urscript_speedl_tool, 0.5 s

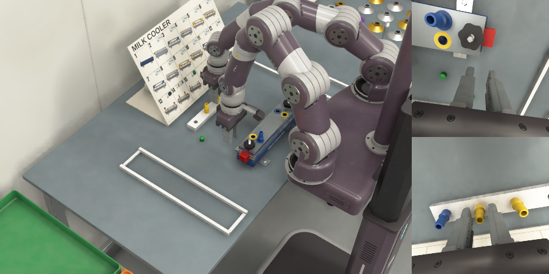R 39 1402 1495, 0 100 0, -60 0 -80, 27. L 79 1349 1257, 1 100 0, -61 0 -79, 22. Base. Camera 1445, 0 73 68, 100 0 0

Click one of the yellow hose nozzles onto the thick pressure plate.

speedl(in_tool([0.001, -0.001, -0.011, 0.00, 0.01, 0.00]), a=5) # right
rq_move(238) # right
speedl(in_tool([-0.005, 0.005, 0.004, 0.00, 0.00, 0.00]), a=5) # left
rq_move(196) # left
set_base([0.000, 0.000, 0.000])
